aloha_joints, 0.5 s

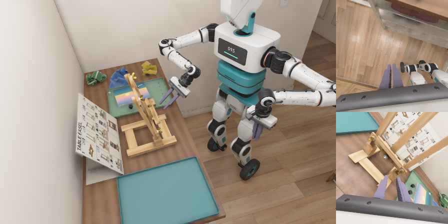R joints 83 26 -93 113 35 -99 63, 554 -115 134, 72 -21 -66, 18 -86 47, 30. L joints 85 86 -84 127 91 -92 45, 331 366 109, 0 0 -100, 5 -100 0, 6. Torso joints 385. Base. Camera 1069 767 1042, -38 -62 -69, -80 59 -9
[1.490, 1.497, -1.458, 2.219, 1.585, -1.600, 0.777, 0.05, 1.452, 0.449, -1.623, 1.971, 0.604, -1.720, 1.095, 0.23, 0.385, 0.000, 0.000, 0.000]

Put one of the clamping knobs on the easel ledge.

[1.490, 1.497, -1.458, 2.219, 1.585, -1.601, 0.777, 0.06, 1.517, 0.631, -1.566, 1.993, 0.894, -1.573, 0.668, 0.26, 0.385, 0.000, 0.000, 0.000]
